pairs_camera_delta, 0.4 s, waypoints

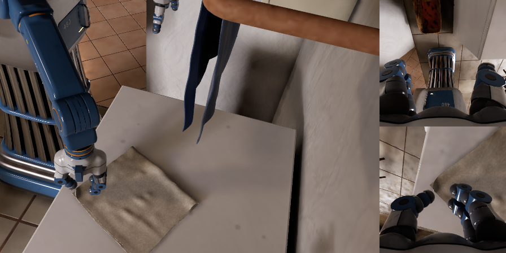R -244 128 850, -14 70 71, 98 2 18, 23, tips 0 -25 116, 15 21 118, -16 20 118. L -79 -340 1128, -10 67 74, -25 70 -67, 115, tips 0 72 116, 15 -71 117, -15 -71 117. Camera 1636, 10 -67 -74

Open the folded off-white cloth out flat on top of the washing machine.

R: position x=-8 y=+1 z=-2 rotation rx=+0.0 ry=+0.1 rz=-0.1 grip=+18 thumb thumb_x=+0 thumb_y=-8 thumb_z=+0 index index_x=+0 index_y=+11 index_z=-1 middle middle_x=+0 middle_y=+11 middle_z=-1 | L: position x=+0 y=+0 z=+0
